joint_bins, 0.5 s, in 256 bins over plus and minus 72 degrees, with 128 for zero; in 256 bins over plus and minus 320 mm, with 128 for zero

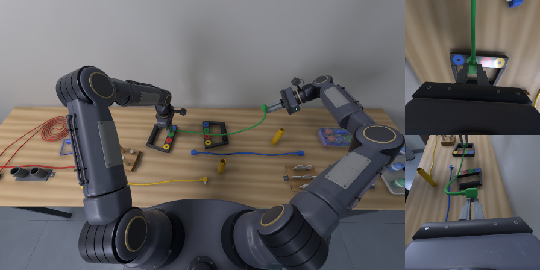R joints 46 65 53 51 -17 86 -101, 580 -302 188, 0 78 -62, 100 0 0, 6. L joints 1 55 3 84 -32 46 -76, 545 178 72, 0 0 -100, -98 19 0, 21. Torso joints 583. Base. Camera 45 0 783, 55 1 -84, 1 -100 0

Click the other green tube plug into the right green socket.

128 128 128 127 128 128 128 1 129 134 127 126 127 123 129 1 128 128 128 128
